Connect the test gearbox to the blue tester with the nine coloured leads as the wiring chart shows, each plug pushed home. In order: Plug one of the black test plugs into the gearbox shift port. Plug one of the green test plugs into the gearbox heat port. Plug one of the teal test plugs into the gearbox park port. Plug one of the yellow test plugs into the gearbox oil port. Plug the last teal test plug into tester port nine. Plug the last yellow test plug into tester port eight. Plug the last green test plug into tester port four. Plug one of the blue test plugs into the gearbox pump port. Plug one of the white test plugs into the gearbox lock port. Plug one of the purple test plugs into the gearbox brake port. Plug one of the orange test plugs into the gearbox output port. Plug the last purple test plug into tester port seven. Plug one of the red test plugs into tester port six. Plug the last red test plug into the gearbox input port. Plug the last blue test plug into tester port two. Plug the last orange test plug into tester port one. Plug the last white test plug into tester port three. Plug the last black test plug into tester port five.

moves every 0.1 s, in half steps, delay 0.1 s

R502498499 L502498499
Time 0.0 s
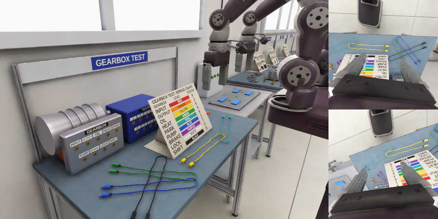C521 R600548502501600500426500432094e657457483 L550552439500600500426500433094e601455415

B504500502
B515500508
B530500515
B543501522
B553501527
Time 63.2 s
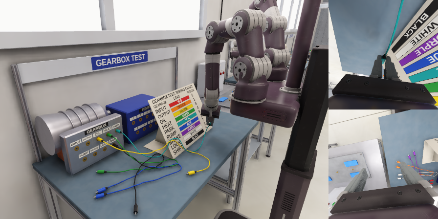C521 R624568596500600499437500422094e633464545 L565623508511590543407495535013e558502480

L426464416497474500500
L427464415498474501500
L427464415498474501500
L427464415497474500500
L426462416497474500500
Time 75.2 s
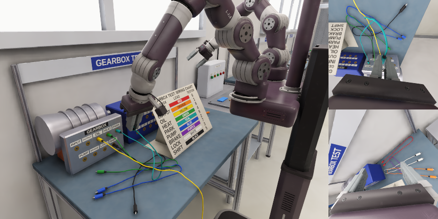C521 R538553585425566501549554568094e612472542 L473579407473591530425500434013e532475410

R442516286509354508500e418560506 Le500500500
R493524314505370503500e425558499
R521526353504388499500e433554492 Le501500502
R536526392502406496500e443548489 Le500500500
R540520422501424494500e453540489 Le497498500
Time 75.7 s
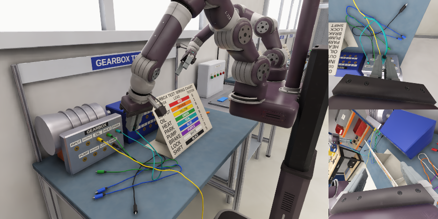C521 R527557540460567437459549577094e597483542 L473579407473591531425500434013e532475410

R534516450499446493500e464530490
R525508470501466494500e475520494
R514502486500484497500e488510497
Re494506499
hold
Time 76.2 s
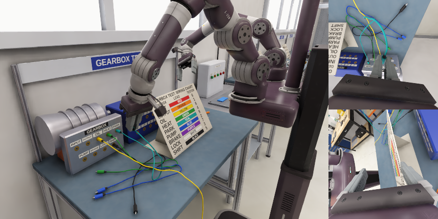C521 R533561528494568427433551554094e589489539 L473579407473591531425500434013e532475410

hold
R497502500500500500485
R465520497
R431540494500500500477
R418556486
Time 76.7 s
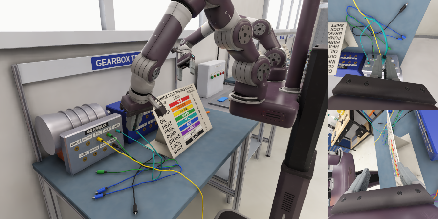C521 R530563528494568427432551553079e587492539 L474579407473591531425500434013e532475410

R423562474498500501488
R452564456
R481562441
R497554438
R500544449
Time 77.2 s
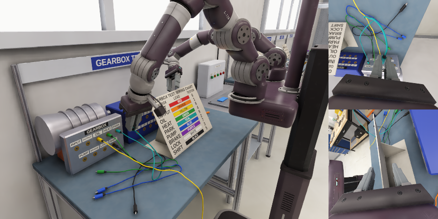C521 R514579519495568427432552552051e575509537 L473579407474591531425500434013e532475410

R500526472
R501510492
hold
R503498500501500502460
R504496499501500502460
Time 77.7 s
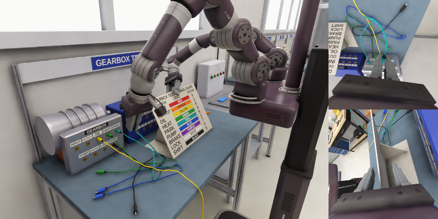C521 R514585512494568427432551553048e573510534 L473579407473591531425500434013e532475410

R504496499500500500467
R503500500
hold
hold
hold
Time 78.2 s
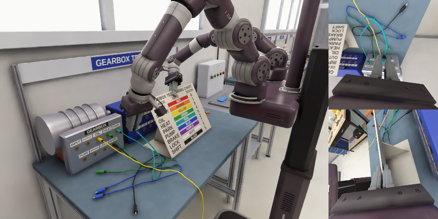C521 R514585512494568427432551553007e573510534 L473579407473591531425500434013e532475410

R523498500
R543498499
R559498491
R565498479499500498500
R568498466
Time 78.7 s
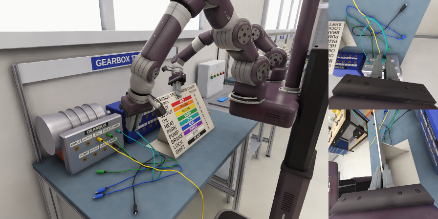C521 R522585511493568427432550554007e579502533 L473579407474591531425500434013e532475410

R566498460
R567498459500500497500
R567498459
R567498459
R568498464
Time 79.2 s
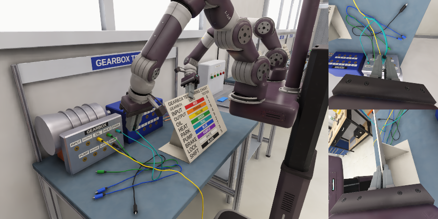C521 R539585501492568427433550555007e588493527 L473579407474591531425500434013e532475410

R571498477
R573498493
R571498518
R565498540
R560498552
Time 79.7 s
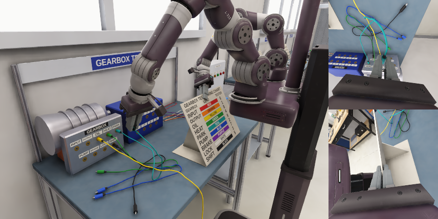C521 R556585499492568427433550554007e596487528 L473579407473591531425500434013e532475410

R555498556
R553498557
R555498556
R555498556
R554498554
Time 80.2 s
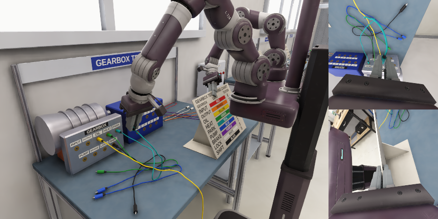C521 R571585513493568427433551554007e604485536 L473579407473591531425500434013e532475410

R544500549
R534500539
R520500525
hold
hold
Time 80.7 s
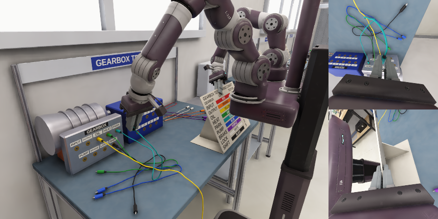C521 R579585522493568427432551554007e607485541 L473579407473591531425500434013e532475410

hold
R503500500502502499540
R503500500502502499540
R503500500500500500528
hold
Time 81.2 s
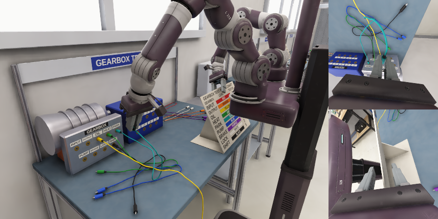C521 R579585522492568427433551554047e608485541 L473579407473591531425500434013e532475410

hold
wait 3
R504468530 L512510541500498500500
R503436559 L522524582501496502500
R506418569 L530532602501496502500
R513418564499502498500 L530530602501496502500
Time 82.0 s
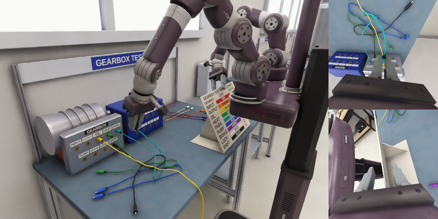C521 R579576529492568427433550554050e612481542 L476582418472591530426500433013e531474416

R524428563499510498500 L527530598501496502500
R535444567499518498500 L527532598501496502500
R543464570500526500500 L529532597501496502500
R547480572500532500500 L530532599501496502500
R549488574500534500500 L530532599502496499500
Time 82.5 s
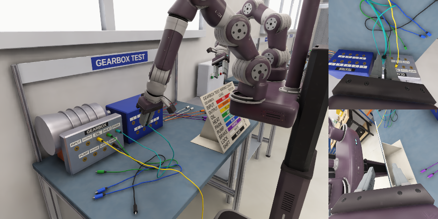C521 R586562547481568429442550564050e622476545 L482591444471591529429499430013e528476431

R550488575499534498500 L529532600502496499500
R548490577499536498500 L526532600501496502500
R546490573500536500500 L527530598502496503500
R547490572502534499500 L528530596
R549488574502534499500 L526532597501496502500
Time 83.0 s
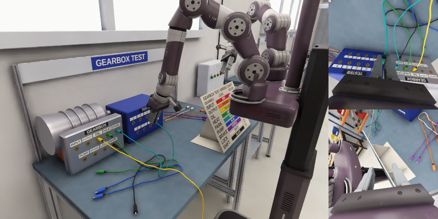C521 R597560565462567437463551577050e631477550 L489600467469591528431500427013e528481445

R549490574500536500500 L524532598501496502500
R545490569500534500500 L526532600503496500500
R529494546502522499500 L526532600503496500500
R511496517 L524532598501496502500
L523532597501496502500
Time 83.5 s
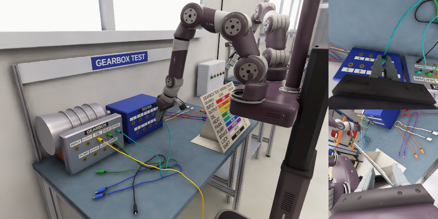C521 R608558583446568450486551585050e640478555 L496609496468591527435499424013e533492469

L524532598504496502500
L527532598
L524528591503498500500
L515516560
L504504525
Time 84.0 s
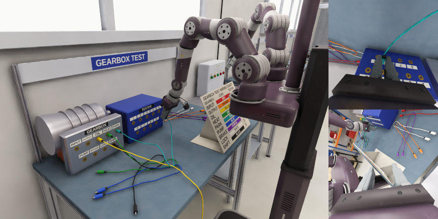C521 R608558583446568451486551585050e640478555 L503618520467590527437500422013e538501485

hold
hold
hold
hold
hold
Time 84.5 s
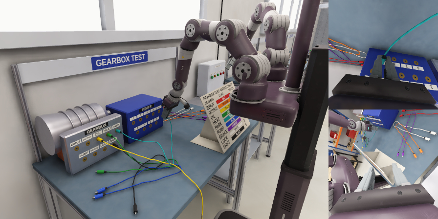C521 R608558583446568451486551585050e640478555 L503618521466590527437500422013e538501485

hold
hold
R499498493 L499498496
hold
R499496496
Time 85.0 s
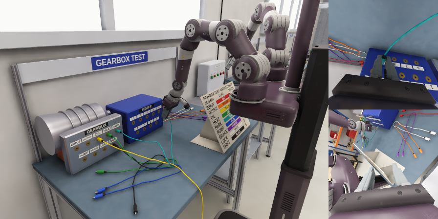C521 R608558582446568451486551585050e640478555 L503618521466590527437500422013e538501485

hold
R500498497
hold
hold
hold
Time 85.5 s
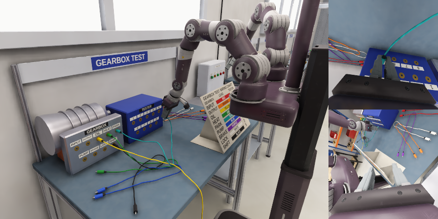C521 R607558582446568451486551585050e640478555 L503618521466590527437500422013e538501485

hold
hold
hold
hold
hold
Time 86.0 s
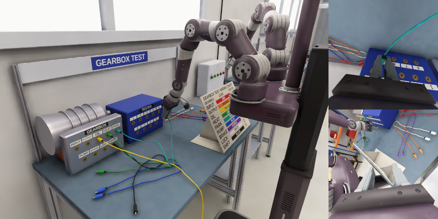C521 R607558582446568451486551585050e640478555 L503618521466590527437500422013e538501485

hold
hold
hold
L493522501500496500500
L485548507500494500500
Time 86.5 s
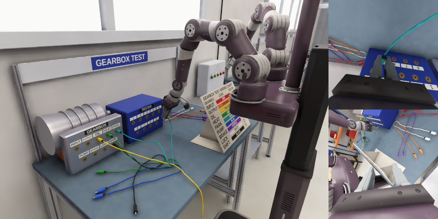C521 R607558582446568451486551585050e640478555 L503618521466590527437500422013e538501485

L480560511501494502500
L479556512501494502500
L482536509
L485516510
L488504507
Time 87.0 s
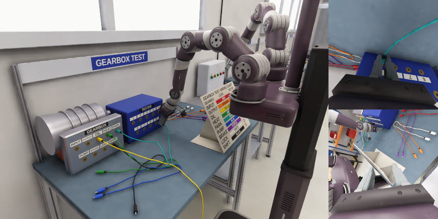C521 R607558582446568451486551585050e640478555 L497631525465590525441500419013e534515490

L489498506
L489498506
L489498506
L491498505
hold
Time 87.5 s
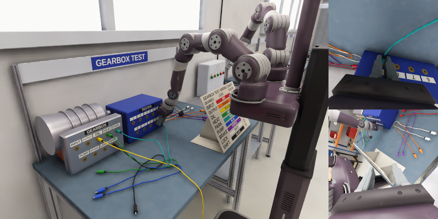C521 R608558582446568451486551585050e640478555 L495632526465590525441500420013e533516490

hold
hold
hold
hold
hold
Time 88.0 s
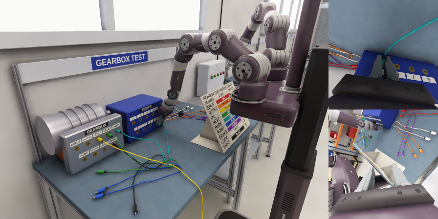C521 R608558582446568451486551585050e640478555 L495632527465590525441500420013e533516490

hold
hold
L490496503499498498500
L488496507496498495500
L485496510
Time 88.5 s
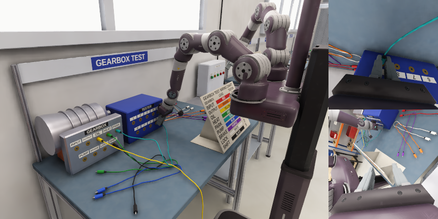C521 R608558582446568451486551585050e640478555 L495631527468592523441500419013e532515491

L482496512
L482496512
L480496511
hold
hold
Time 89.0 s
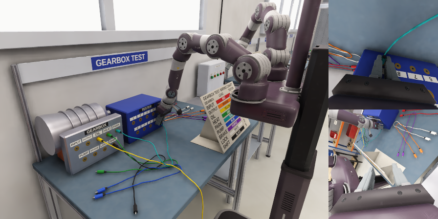C521 R608558582446568451486551585050e640478555 L494631528469592523441500419013e531515492

hold
hold
hold
hold
hold
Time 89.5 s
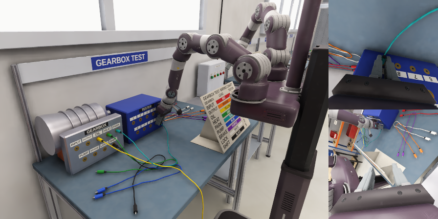C521 R608558582446568451486551585050e639478555 L494631528469592523441500419013e531515492

hold
L494496499
L502496496
L503496495
L503496495501500502512
hold
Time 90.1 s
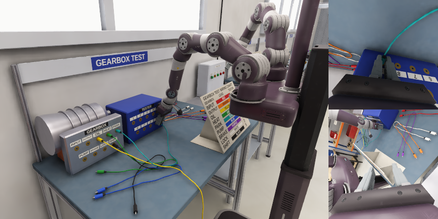C521 R607558583446568450486551585050e639478555 L494631528467592523441500419013e532515491

hold
hold
hold
hold
L513460484
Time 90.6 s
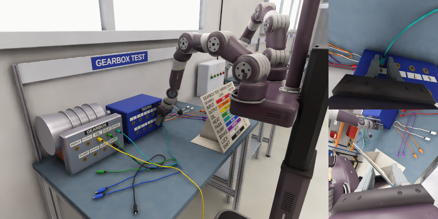C521 R607558582446568451486551585050e640478555 L495631527467591524441500419025e532515491

L522426467502498503500
L511432437507496512500
L496464411512494518500
L492486397515494519500
L498496394514496517500
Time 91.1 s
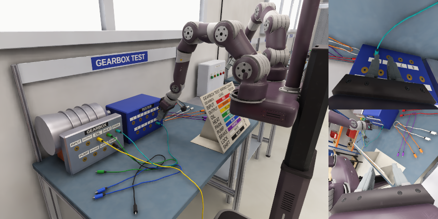C521 R608558582446568450486551585050e640478555 L496619516459587527443499418025e536504482

L508500394505496506500
L518500391496498495500
L526500388490498487500
L530502389489498483500
L531502391489498483500
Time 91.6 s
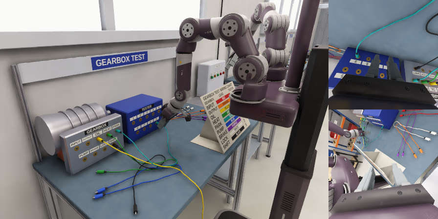C521 R607558582446568450486551585050e640478555 L499619486458586528445500417025e530499463

L532502393490498485500
L534502391489496483500
L538502390487496480500
L541502391484496477500
L544502391482494474500
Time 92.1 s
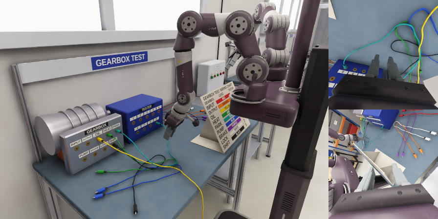C521 R607558582446568451486551585050e639478555 L508619458472594519447501415025e526495444

L544502391482494474500
L545500393482496474500
L548500393483496475500
L549498395483496475500
L550498396486496476500
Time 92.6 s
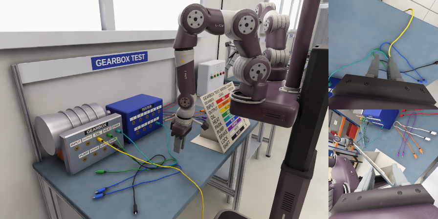C521 R607558582446568451486551585050e640478555 L518620434491599506449500414025e526493430

L546496404487496477500
L530496438490496485500
L512494473
hold
hold
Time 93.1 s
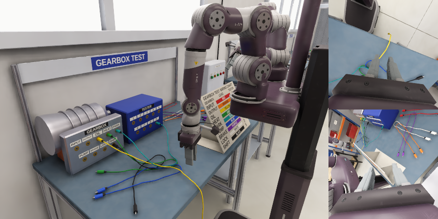C521 R608557582446568451486551585050e640478555 L527620415505600498452501412025e537494420

L499500498
hold
hold
hold
hold
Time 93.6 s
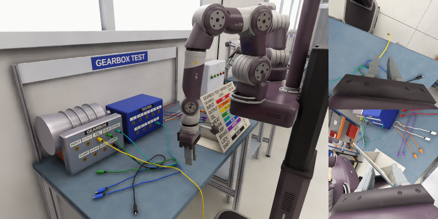C521 R607558582446568451486551585050e639478555 L527620415506600497452500412025e537494421

hold
hold
L500500500
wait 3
L504534492501508502500
L506568482502516503495
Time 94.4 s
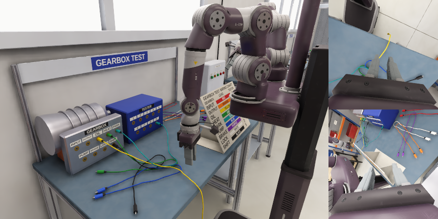C521 R607558582446568451486551585050e640478555 L527620415506600497452500412025e537494421

L508584478502520503500
L507580477501518504500
L506562485501512504500
L505542493
L502526499
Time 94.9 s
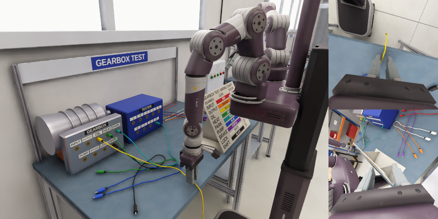C521 R607557582446568451486551585050e640478555 L528640411503600499440501420020e536512415

L500516500
L499508498
hold
hold
L502498499500500500480
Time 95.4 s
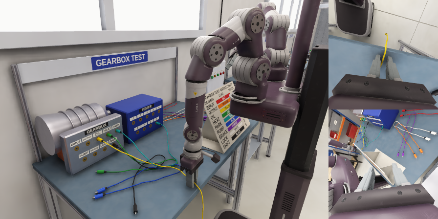C521 R607558582446568451486551585050e640478555 L528643411503600498440500420020e537517415

hold
hold
hold
hold
hold
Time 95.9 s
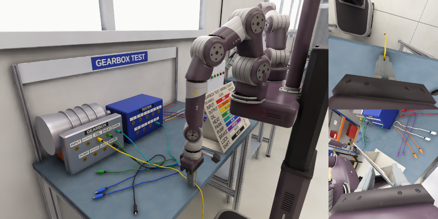C521 R607558582446568451486551585050e640478555 L528643411503600498440500420003e537517415

hold
L499472511500506500500
L498446527500514500500
L498432542501522502500
L500432551504526502500
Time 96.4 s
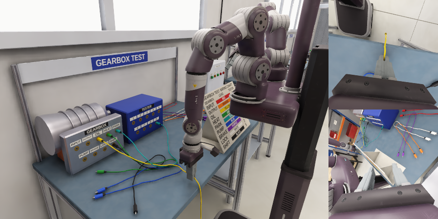C521 R607557582446568451486551585050e639478555 L528636414502600497435499424003e537511418

L499432557504526502500
L499434557504526502500
L497438561503524500500
L498444565504522499500
L496450569504520499500
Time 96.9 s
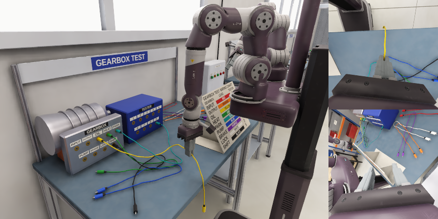C521 R607558582446568451486551585050e639478555 L527619429500600498420499441003e538494429

L496454572503518498500
L493458575502516499500
L491462576502514499500
L485472578503510500500
L481484579
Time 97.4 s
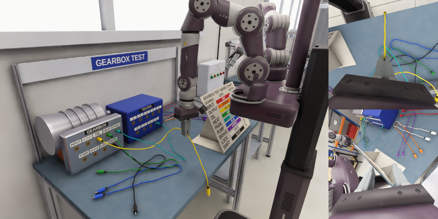C521 R607558582446568451486551585050e639478555 L524606451500600499412499453003e534480448

L479502576502500499500
L475514571502496499500
L470526565503494500500
L466538563503492500500
L464548557503490500500
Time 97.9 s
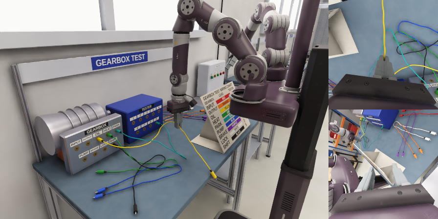C521 R607558582446568451486551585050e639478555 L517609468500600499413499451003e528482461

L463556553503490500500
L462558548503490500500
L459560545501488502500
L458562544502488503500
L456564541505490503500
